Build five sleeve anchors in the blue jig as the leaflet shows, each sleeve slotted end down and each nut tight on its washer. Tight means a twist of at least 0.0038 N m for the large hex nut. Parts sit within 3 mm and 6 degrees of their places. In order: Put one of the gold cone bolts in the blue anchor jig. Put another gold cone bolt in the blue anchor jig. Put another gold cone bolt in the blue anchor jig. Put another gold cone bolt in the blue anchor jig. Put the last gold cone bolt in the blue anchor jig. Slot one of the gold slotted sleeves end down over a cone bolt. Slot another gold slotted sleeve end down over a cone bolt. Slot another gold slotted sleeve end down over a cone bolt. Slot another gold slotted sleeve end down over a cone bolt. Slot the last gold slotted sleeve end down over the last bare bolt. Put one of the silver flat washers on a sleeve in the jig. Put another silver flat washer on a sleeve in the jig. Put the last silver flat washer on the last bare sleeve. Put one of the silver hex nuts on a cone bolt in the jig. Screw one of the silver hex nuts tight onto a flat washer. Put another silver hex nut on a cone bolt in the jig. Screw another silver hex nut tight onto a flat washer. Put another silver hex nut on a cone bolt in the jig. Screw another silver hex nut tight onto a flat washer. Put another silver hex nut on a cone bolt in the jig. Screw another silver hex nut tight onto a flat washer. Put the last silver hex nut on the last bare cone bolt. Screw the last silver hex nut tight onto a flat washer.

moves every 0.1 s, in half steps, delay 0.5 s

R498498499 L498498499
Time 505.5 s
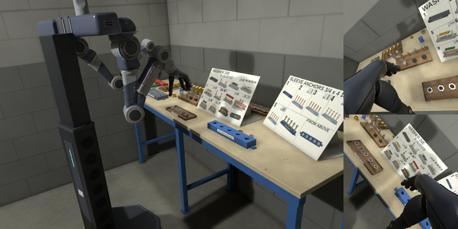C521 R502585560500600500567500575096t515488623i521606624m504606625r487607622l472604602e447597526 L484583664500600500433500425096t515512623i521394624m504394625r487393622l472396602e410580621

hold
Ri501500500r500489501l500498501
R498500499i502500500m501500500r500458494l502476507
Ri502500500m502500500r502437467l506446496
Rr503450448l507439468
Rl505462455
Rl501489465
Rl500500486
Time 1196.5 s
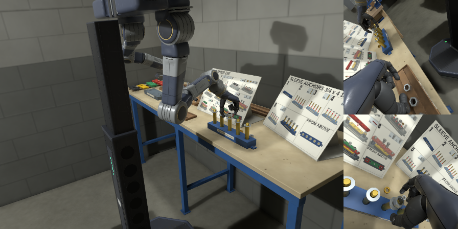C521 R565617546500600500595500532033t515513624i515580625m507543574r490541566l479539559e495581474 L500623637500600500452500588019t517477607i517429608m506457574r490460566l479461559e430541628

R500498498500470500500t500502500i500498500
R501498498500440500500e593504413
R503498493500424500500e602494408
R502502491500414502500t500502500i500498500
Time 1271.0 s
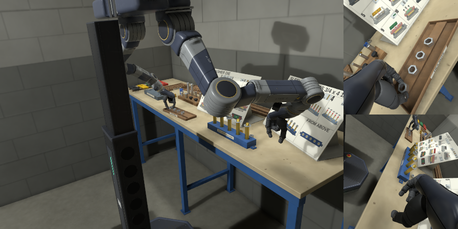C521 R592612465500600500465501594023t516520624i515573625m507543574r490541566l478539560e532555422 L488642663500600501400500494010t515470624i515435626m506456566r490459559l478459554e419553612

L500482498t500496499i500503499m500500501l501500500e494486508
L498484499m500500502r500500501l500500501
L498488500i500504499l500500502
L500492500t500497499r500500502
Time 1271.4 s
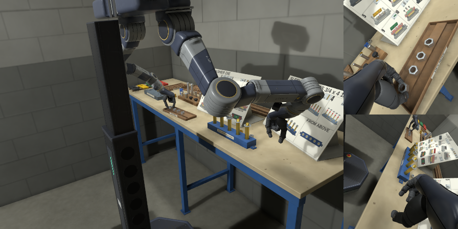C521 R592612465500600500465501594023t516520624i515573625m507543574r490541566l478539560e532555422 L487640663500600501400500493010t515470624i515435625m507456565r490459558l478459553e418552612

hold
L498498499
hold
hold
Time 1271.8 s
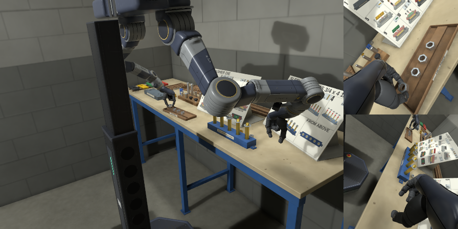C521 R592612465500600500465501594023t516520624i515573625m507543574r490541566l478539560e532554422 L487637663500600501400500494010t515470624i515435625m507456567r490459559l478459554e417550613

L501494496
L503488493500502500500
L504480491
L505474486500504500500
L510466481500506500500
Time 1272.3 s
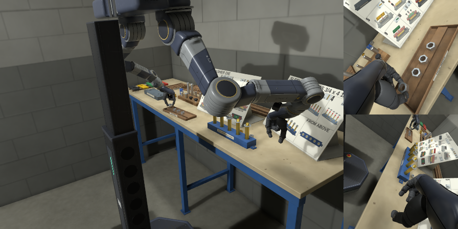C521 R592612465500600500465501594023t516520624i515573625m507543574r490541566l478539560e532554422 L488637663500600501400500494010t515471624i515435625m507456567r490459560l478459555e417550613

L511458479500506500500
L511454479498506500500e484472510
L511454477498506500500
L514456474500506500500
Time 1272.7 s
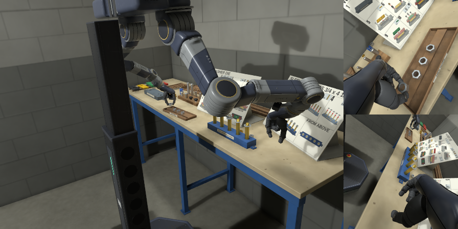C521 R592612465500600500465501594023t516520624i515573625m507543574r490541566l478539560e532554422 L488634662500600501400500494010t515471624i515435625m507456567r490459560l478459555e415549613

L520458471500508498500
L523464466500508498500e494476512
L525470459500508500500
L532474451500510500500
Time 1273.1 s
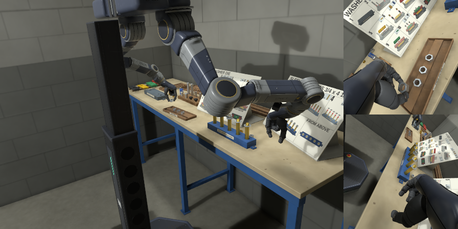C521 R592612465500600500465501594023t516520624i515573625m507543574r490541566l478539560e532554422 L491626658499600501400499499010t515471624i515435625m507456567r490459560l478459555e412544614

L536478444500510500500
L539482439500510500500
L541484439498510500500e517486519
L541484439498510499500
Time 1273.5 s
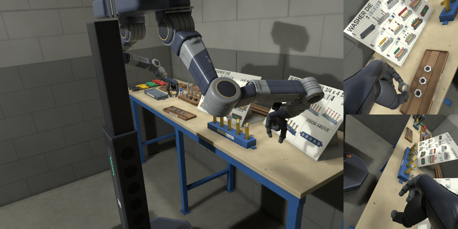C521 R592612465500600500465501594023t516520624i515573625m507543574r490541566l478539560e532555422 L495617652500600501400500504010t515471624i515435625m507456567r490459560l478459555e409539616

L541484439500510498500
L543486439500510500500e529492526
L541484439500510500500
L541484439500508500500
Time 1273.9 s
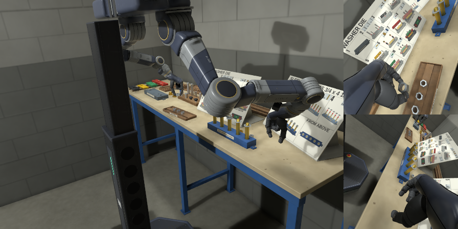C521 R592612465500600500465501594023t516520624i515573625m507543574r490541566l478539560e532554422 L504611638500600501401500513010t515471624i515435625m507456567r490459560l478459555e411535620

L540486441500506500500
L538490442500500498500
L538492442500492498500
L535494440500486500500
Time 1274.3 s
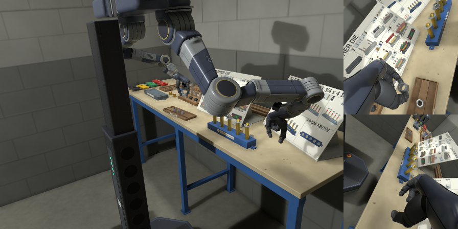C521 R592612465500600500465501593023t516520624i515573625m507543574r490541566l478539560e532554422 L513609626500600500402500520010t515471624i515435625m507456567r490459560l478459555e415533623

L536496442500480500500
L536500444500476500500
L536500444502472500500
L535500447502470500500
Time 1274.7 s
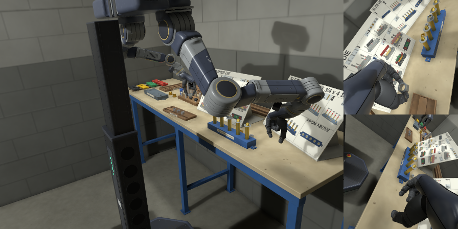C521 R592612465500600500465501594023t516520624i515573625m507543574r490541566l478539560e532554422 L522606613500600500403500523010t515471624i515435625m507456567r490459560l478459555e423534627

L535500449500470498500
L535500449500472498500
L535500447502472500500m500500501
L535500447502472500500
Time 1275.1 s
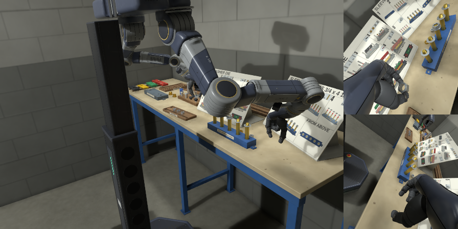C521 R592612465500600500465501594023t516520624i515573625m507543574r490541566l478539560e532554422 L531605600499600500400499510010t515471624i515435625m507456567r490459560l478459555e430546624

L535500449500472500500e563544446
L535500449500472500500
L535500449502472500500
L533502449502472500500
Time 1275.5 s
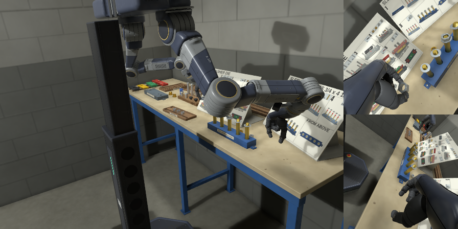C521 R592612465500600500465501594023t516520624i515573625m507543574r490541566l478539560e532554422 L539606588500600500401500487010t515471624i515435625m507456567r490459560l478459555e439562613

L533502447500472498500e574502474
L530502452500474498500
L525504459501478498500
L519506467500484500500t499495499
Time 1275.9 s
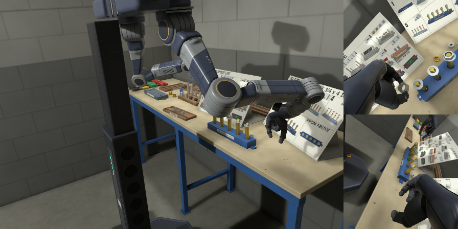C521 R592613465500600500465501594023t516520624i515573625m507543574r490541566l478539560e532555422 L547606576500600500406500466010t515470624i515435625m507456568r490459560l478459555e452572600

L513506476500488500500
L507508484
L503506493500498498500
L500504498
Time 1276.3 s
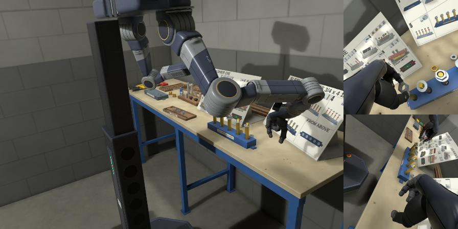C521 R592612465500600500465501594023t516520624i515573625m507543574r490541566l478539560e532554422 L555606565500600500416500446010t515470624i515435625m507456568r490459560l478459555e468574593

L496504499t501497499
L496502501
L498500500500500500500
hold
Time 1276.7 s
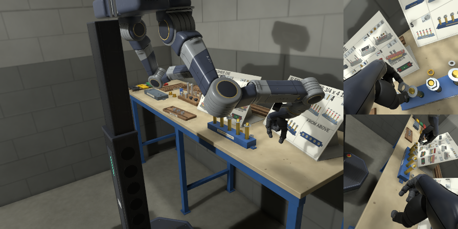C521 R592613465500600500465500594023t516520624i515573625m507543574r490541566l478539560e532554422 L559608559499600501421500438009t514470624i515435625m507456568r490459560l478459555e476573590

hold
hold
hold
L495498503
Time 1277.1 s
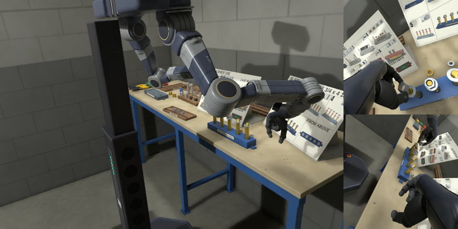C521 R592612465500600500465500594023t516520624i515573625m507543574r490541566l478539560e532554422 L559609559500600500422500438010t515470624i515435625m507456568r490459560l478459555e476573590

hold
hold
hold
L497502503
L497504503
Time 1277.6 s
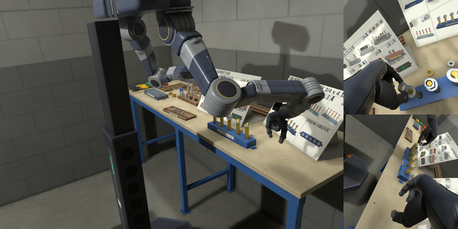C521 R592612465500600500465500594023t516520624i515573625m507543574r490541566l478539560e532554422 L559609559500600500422500438010t515470624i515435625m507456568r490459560l478459555e476573590

L496508501
L494512501
L494514501
L496514501
L497514503
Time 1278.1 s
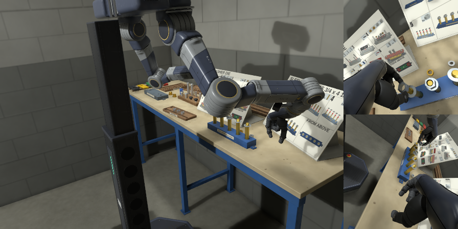C521 R592613465500600500465500594023t516520624i515573625m507543574r490541566l478539560e532554422 L559610559500600500422500438010t515470624i515435625m507456568r490459560l478459555e476573590

L497512503
L496508501
L496506501
L498506500
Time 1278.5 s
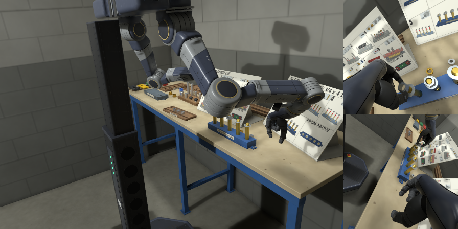C521 R592612465500600500465500594023t516520624i515573625m507543574r490541566l478539560e532554422 L558613559500600500422500438010t515470624i515435625m507456568r490459560l478459555e474574589

L498504500
L496502501
L496502501
hold
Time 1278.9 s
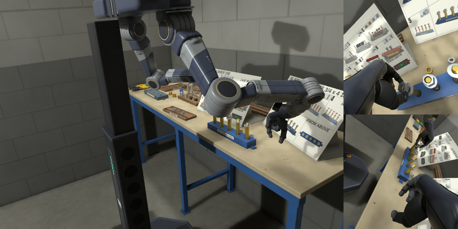C521 R592612465500600500465500594023t516520624i515573625m507543574r490541566l478539560e532554422 L558615560500600500422500438010t515470624i515435625m507456568r490459560l478459555e473574589

hold
Lt501495499i501505499r500500499
Lt501494499i501506499m500500499l501500499
Lt501493499i501507499m500500498r500499498
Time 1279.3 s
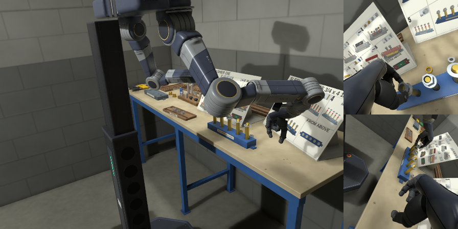C521 R592612465500600500465500594023t516520624i515573625m507543574r490541566l478539560e532554422 L558616560500600500422500438010t515470624i515435625m507456568r490459560l478459555e473574589

Lt501492498m500500497r500499498l500499498
L496502501500502500500i501508498m500500497r500499498
L496502501500518500500m500499498r500499498l500499498e491498512
L496502501500538500500m500499498r500499498
L496502501500556500500
L496502501500570500500e467488543
L496502501498580500500
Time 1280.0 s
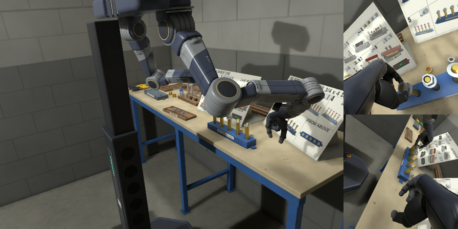C521 R592612465500600500465500594023t516520624i515573625m507543574r490541566l478539560e532554422 L558616560500600500421500438009t515469624i515435626m507456565r490458558l478459553e473574589

L496502501498584500500
L496502501500586500500
L496502501500588502500e540416593
L496502501499584502500
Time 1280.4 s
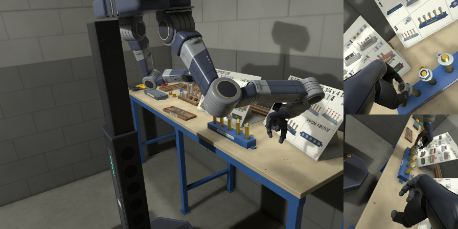C521 R592612465500600500465500594023t516520624i515573625m507543574r490541566l479539560e532554422 L558616559500600501406500467009t515469624i515435625m507455563r490457556l478458552e468574592

L497502503498578500500
L497502503498574500500
L497502503500574500500
L496502501500578500500
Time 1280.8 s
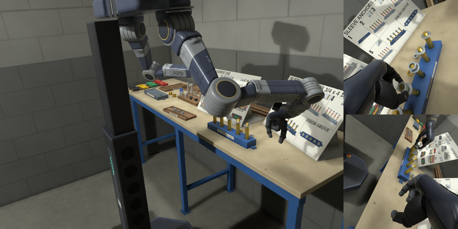C521 R592612465500600500465500594023t516520624i515573625m507543574r490541566l478539560e532554422 L558616559500600501405500530009t515469624i515435625m507455563r490457556l478458551e467565608

L496502499498584500500
L498500499498588500500
L498500500498588500500
L496502501498586500500e581476452
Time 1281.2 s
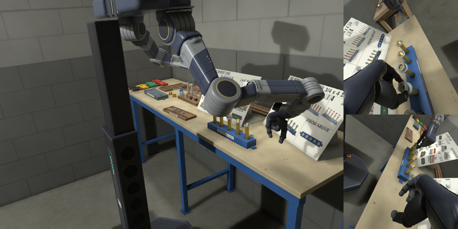C521 R592612465500600500465500594023t516520624i515573625m507543574r490541566l478539560e532554422 L558617560499600501437499578009t515469624i515435625m507455563r490457556l478458551e478549621

L496500499500584500500
L496500501500580500500
L496500501500570500500
L496500501500558500500
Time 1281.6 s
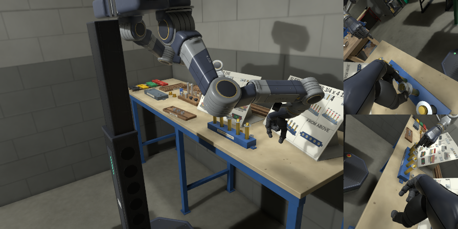C521 R592612465500600500465501594023t516520624i515573625m507543574r490541566l478539560e532554422 L558617560500600501496499600009t515469624i515435625m507455563r490457556l478458551e490546616

L496500501500550502500
L496500501500536502500
L498500500
L498500500502504500500
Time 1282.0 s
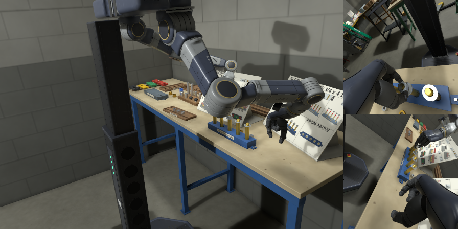C521 R592612465500600500465500594023t516520624i515573625m507543574r490541566l478539560e532555422 L558617560500600500554500584009t515469624i515435625m507455563r490457556l478458551e506541604

L496500501
hold
Lt500496499i501504499
Lt500499500i500501500
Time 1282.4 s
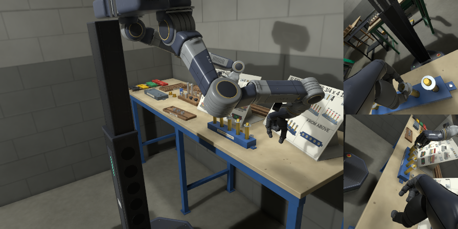C521 R592612465500600500465500594023t516520624i515573625m507543574r490541566l478539560e532555422 L558617560499600500578500563009t515469624i515435625m507455563r490457556l478458551e514539594

Lt500501500i500499500
Lt500503500i500497500
Lt500504500i500496500
Lt500507500i500493500m500501502r500501502l500501501
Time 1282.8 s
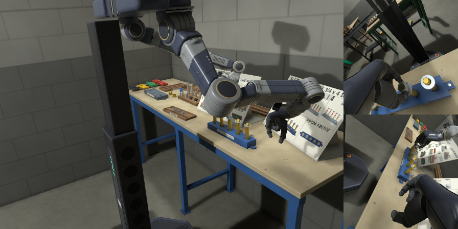C521 R592612465500600500465500594023t516520624i515573625m507543574r490541566l478539560e532555422 L558617560500600501578500562009t515469624i515435625m507455563r490457556l478458551e514539594

Lt500508500i500493500m500501506r500502504l500502504
R496498501 Lr500501504l501502505
Lt500504500m500500506r500500504l500500503
Lm500500505r500500504l500500503
L496498501500488498500m499500505r500500502e496496511
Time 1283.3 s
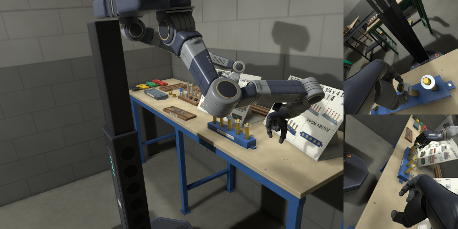C521 R592613465500600500465500594023t516520624i515573625m507543574r490541566l478539560e532555422 L558617560500600501578500562014t515473624i515432625m507455563r490457556l478458551e514539594

L496498501500462498500r500500502
L496498501500438500500r500500502l501500501
L496498501498422500500e442522567
L496496501500412498500r500501501
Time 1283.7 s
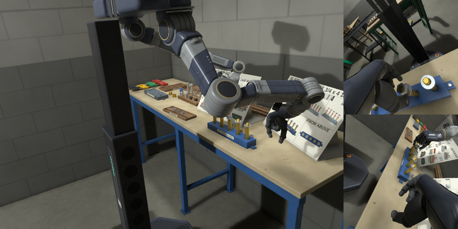C521 R592612465500600500465500594023t516520624i515573625m507543574r490541566l478539560e532555422 L558617560500600501578500562024t515480624i515425625m507456569r490458561l478460556e514539594

L496496501500406498500r500501501l500501501
L496496499500404500500e416524553
L496498499500406500500
L496498501500410498500e432508534
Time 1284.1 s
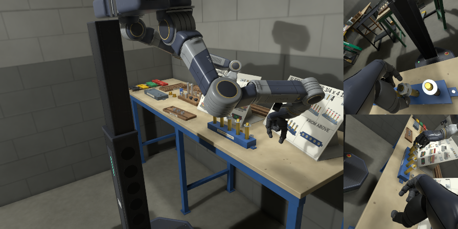C521 R592613465500600500465500594023t516520624i515573625m507543574r490541566l478539560e532554422 L558617560500600501559499581025t515481624i515425625m506456574r490458564l478460558e509540601

L496500499500416498500e441514522
L498500500500422500500e448528504
L498500499498426500500
L498498500500426498500
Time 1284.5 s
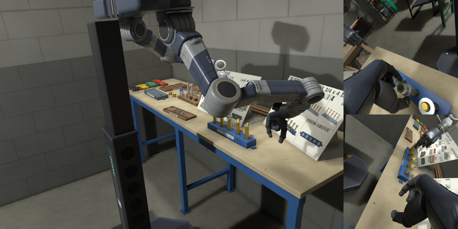C521 R592612465500600500465500594023t516520624i515573625m507543574r490541566l478539560e532555422 L558616560499600501483499599025t515481624i515425625m506456574r490459566l479461559e487547618

L498498499500426500500
L498498500500418500500
L499500502502408500500
L499500504502404500500
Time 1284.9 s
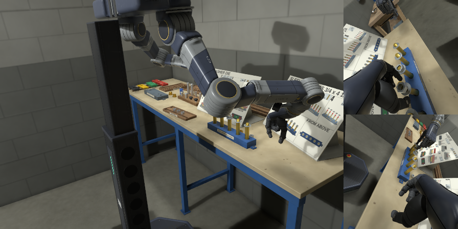C521 R592612465500600500465500594023t516520624i515573625m507543574r490541566l478539560e532554422 L558616560499600501429499570026t515481624i515425625m506456574r490460566l479461559e476552620

L497502503502404501500t500498500i500503500
L497504503502410501500e534524433
L495504503502422501500t500494500i500507499m500500498r500500498l500500499
L495502503502452501500t500501500i500501500m501500500r500500501l501500500
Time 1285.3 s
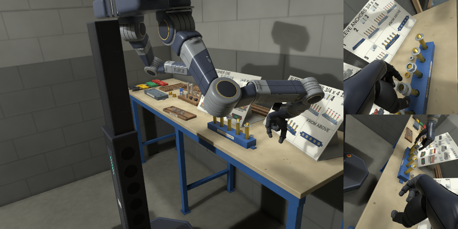C521 R592612465500600500465500594023t516520624i515573625m507543574r490541566l478539560e532555422 L558616559500600499403500526026t515481624i515425625m506456574r490460566l479461559e468563611

L496502501502482500500t500497500i500504500r500501500
L496500501502496500500t500500501i500499500r500500501l500500501
Lt500497500i500503500
hold
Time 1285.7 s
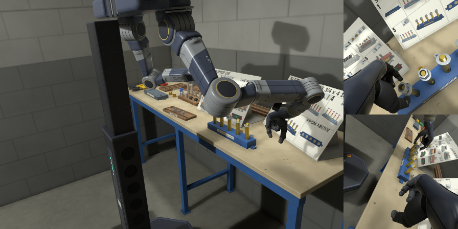C521 R592612465500600500465500594023t516520624i515573625m507543574r490541566l478539560e532554422 L558616559500600499410500456023t515480624i515427626m506456574r490460566l479461559e468574592

Lt500495500i500504500m499500500
Li500504500
Lt500496500i500504500
Lt500495500i500504500
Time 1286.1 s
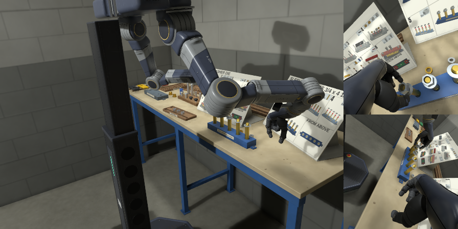C521 R592612465500600500465500594023t516520624i515573625m507543574r490541566l478539560e532554422 L558616560500600500422500438019t515477624i516430625m507456574r490460566l479461559e473574589

Lt500495500i500505500
Lt500499499i500502499
Lt500496498i500506498m500500499r500500499l500500499
Lt501491497i501510497m500500497r500500497l501500497
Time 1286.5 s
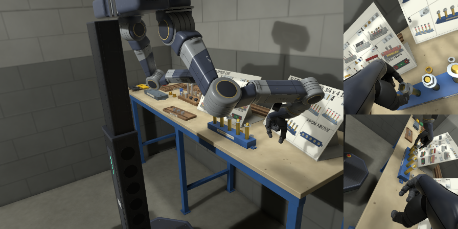C521 R592613465500600500465500594023t516520624i515573625m507543574r490541566l478539560e532554422 L558616559500600501422500438013t515473624i516433625m506456574r490460566l479461560e473574589

Lt501488497i501511497
Lm500500497r500500497l501499497
L496498501500516500500m500500497r500500497l501500497
L496500501500536500500m500500497l500500498
